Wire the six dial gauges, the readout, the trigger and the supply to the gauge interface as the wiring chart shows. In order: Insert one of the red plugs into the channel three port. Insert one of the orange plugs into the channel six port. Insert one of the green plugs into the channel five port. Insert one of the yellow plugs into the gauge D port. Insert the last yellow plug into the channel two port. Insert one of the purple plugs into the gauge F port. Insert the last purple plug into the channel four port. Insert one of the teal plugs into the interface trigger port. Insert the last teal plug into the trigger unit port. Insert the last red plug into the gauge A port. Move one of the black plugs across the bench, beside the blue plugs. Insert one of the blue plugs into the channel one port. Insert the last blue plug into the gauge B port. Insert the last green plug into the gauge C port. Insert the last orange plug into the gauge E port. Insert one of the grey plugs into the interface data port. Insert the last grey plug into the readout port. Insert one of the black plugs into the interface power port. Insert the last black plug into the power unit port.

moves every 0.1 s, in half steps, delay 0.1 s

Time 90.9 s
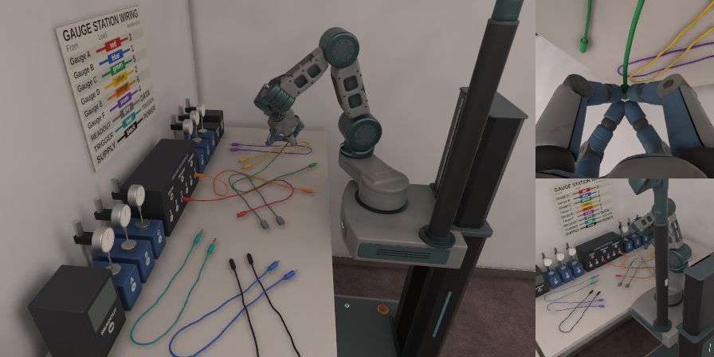C531 R518641563527575560458453578005t500485654i516500655m500509652r491500652e551552516

R416496438498430499500t500519489
R416500438498430499500m500478484
R418500440500430500500r522500484
R419500441499428502500
R418500442497428500500
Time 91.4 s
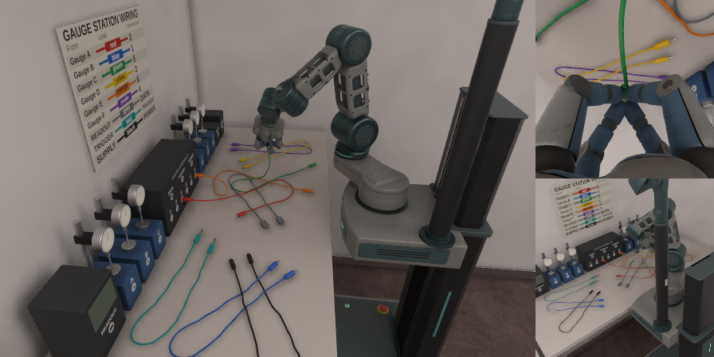C531 R497640548490576565422454542004t500485654i516500655m500509651r491500652e555551513

R418500442497430500500
R416500441497430500500
R416502441497428500500
R417510444497428500500
R418528445498430499500
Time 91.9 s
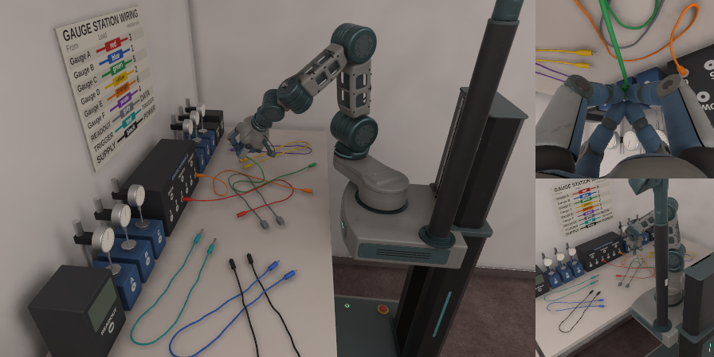C531 R471641530451577541413455480004t500486654i516500655m500509651r491500652e558550515

R420548449498434499500
R423564455497440500500e445524509
R428568461497448500500
R439556476499462502500
R448542488499478502500
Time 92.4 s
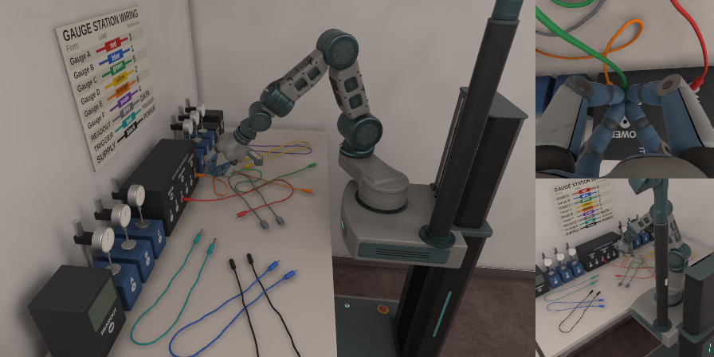C531 R451655517438578510434456438003t500486654i516500655m500509651r491500652e542556515

R466524498497490500500
R482510503
R492502504499500502500
R496502502t500513493i478500486m500484490r516500490
Rt500508496i485500492m500492495r509500495
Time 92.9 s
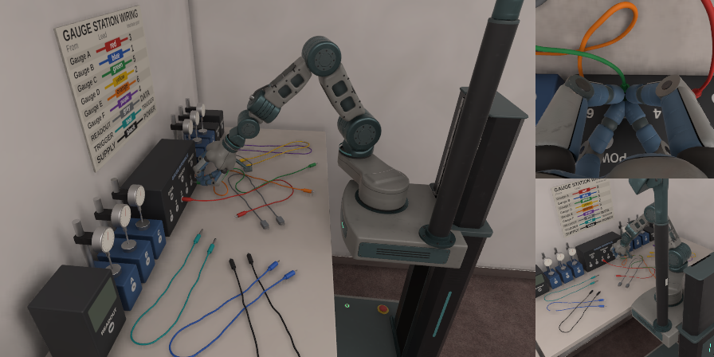C531 R444659515437578505439455434004t500486654i514500654m500509651r491500652e537559516

Rt500505498i489500495m500495498r505500498
R502500501
Rm500494497r506500497
hold
hold
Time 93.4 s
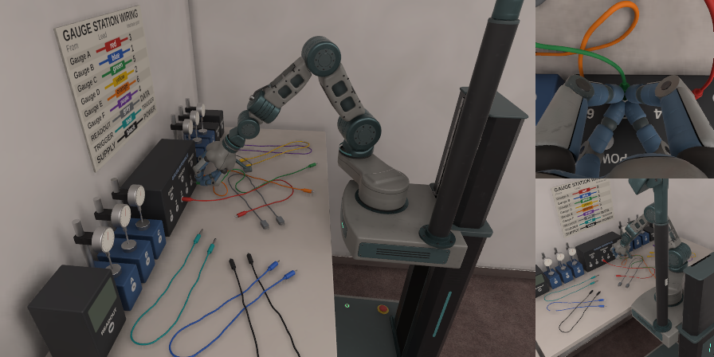C531 R444659516437578505439455434006t500485655i514500655m500510653r490500653e537559516

R497500500500502497500
R496502499499504492500
R496502499499506489500
R494500501499508489500
R493500499
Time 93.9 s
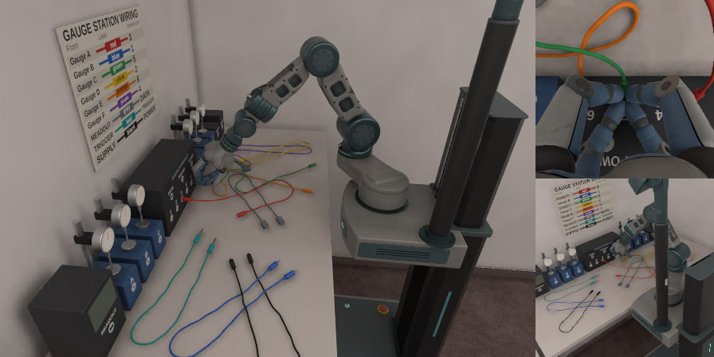C531 R443660516442581507435459437006t500485655i514500655m500510653r490500653e535559515

R493502502
R492500501
R490498500
R490500500
R490500502t500507496i487500493m500492495r508500495
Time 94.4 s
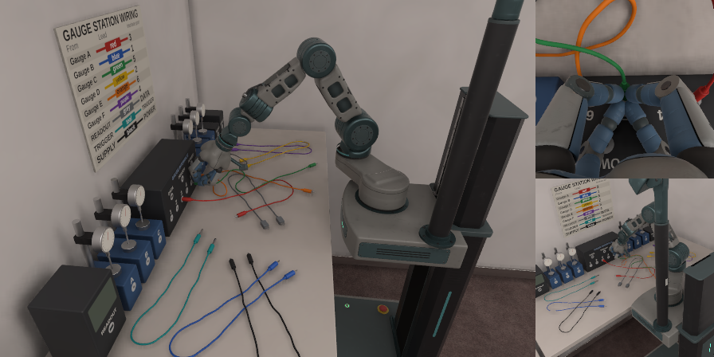C531 R441660516444582508433460438006t500485655i514500655m500510653r490500653e533560515

Rt500510495i484500490m500488493r512500493
Rt500512493i480500487m500485490r515500490
Rt500514492i477500485m500482488r518500488
Rt500516490i474500482m500479485r521500485
Rt500519489i471500479m500477483r523500483
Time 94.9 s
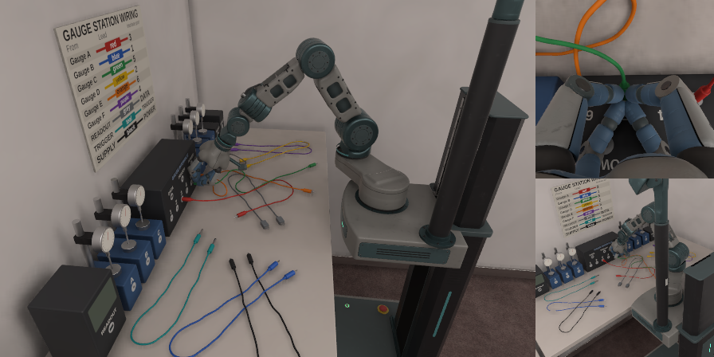C531 R441660516444583508433460438005t500485655i514500655m500509652r491500652e532560515

hold
R494498501500500503500
R494498501502500510500
R497498500503500518500
R502500501502500525500
R503500500503500528500
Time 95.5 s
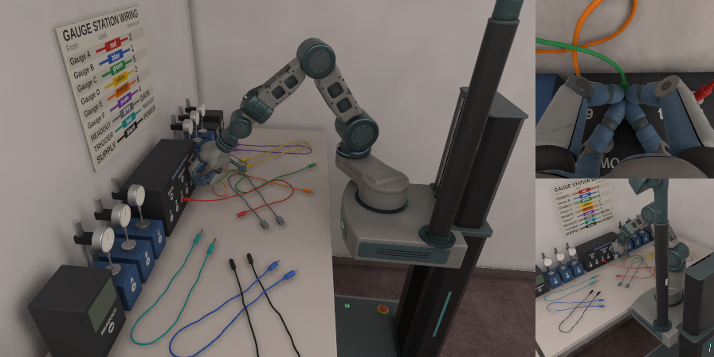C531 R441660516437577509436456437004t500486655i514500655m500509652r491500652e534560514

R501500498504500527500
R498498499504500524500
R494498501502500517500
R486496501
R480496502
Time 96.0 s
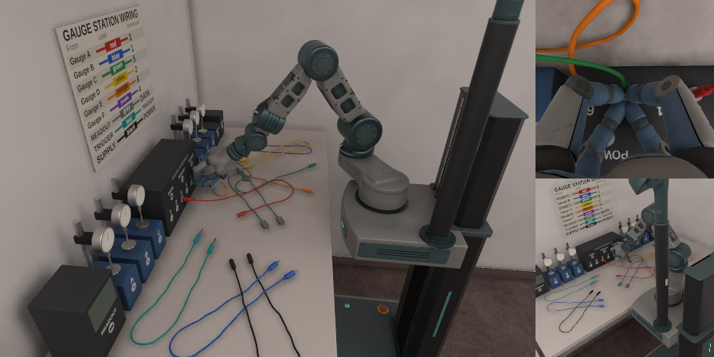C531 R441660516424564510446446436004t500486655i515500655m500509652r491500652e534561513

R475496502
R472496503
R469498503
hold
hold
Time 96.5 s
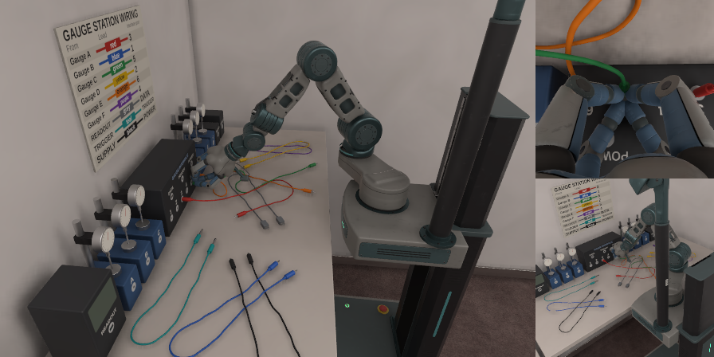C531 R440660516425565510445446436004t500486655i515500655m500509652r491500652e533562513

hold
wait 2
R489498501
R497500500t500513491i477500484m500483488r517500488
R500500500t500502498i493500495m500499498r501500498
R502500501t500491502i508500501m500514504r486500504
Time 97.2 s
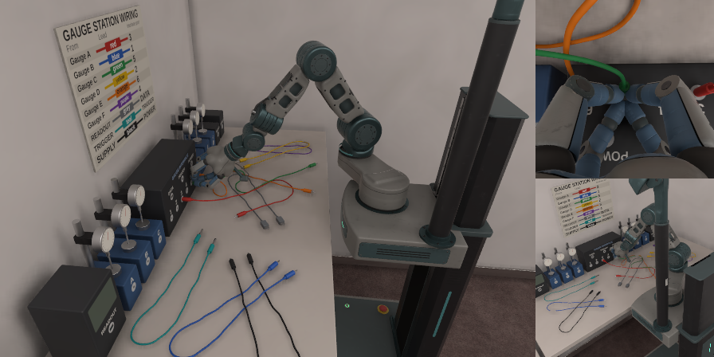C531 R439660516424564510445446436004t500486655i515500655m500509652r491500652e533562513

Rt500489503i511500503m500516505r484500505
R506502499502500501500t500488504i513500504
R513502497502498504500t500492503i511500504m500510504r490500504
R518502497501496508500t500498501i504500502m500508504r492500503
R523504498t500501500i499500500
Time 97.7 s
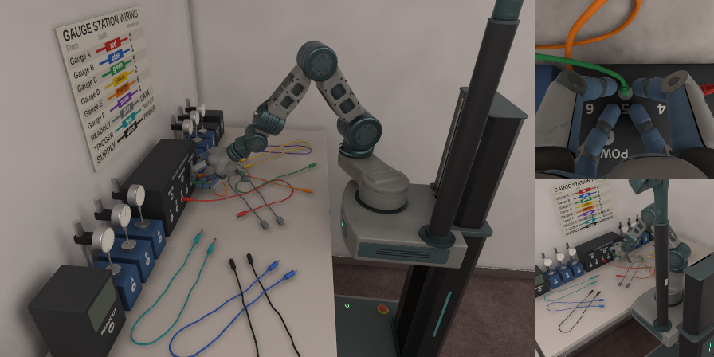C531 R441660516422562510448445435033t500472658i528500658m500524657r476500657e534561513

R520504498501498506500t500502499m500501500r499500500
R511502499m500499499
Rr502500499
hold
Rr501500500
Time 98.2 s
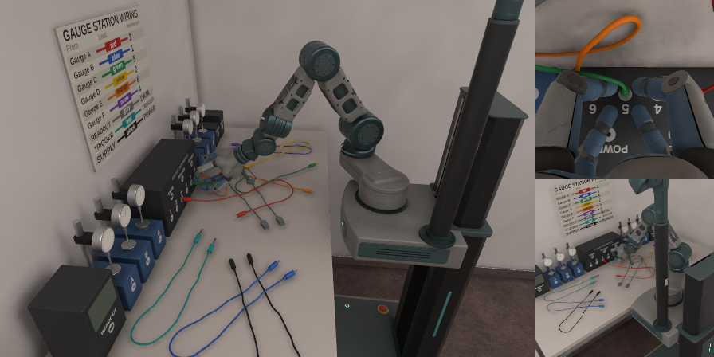C531 R445660516420559509451443434032t500474657i526500658m500526657r474500657e535561513

Rt500506500i493500500m500494500r506500500
Rt500512500i487500500m500488500r512500500
Rt500512500m500488500r512500500
Rt500504498i493500497m500494497r506500497
Rt500511494i482500490m500483491r517500491
Rt500519489i471500482m500473483r527500483
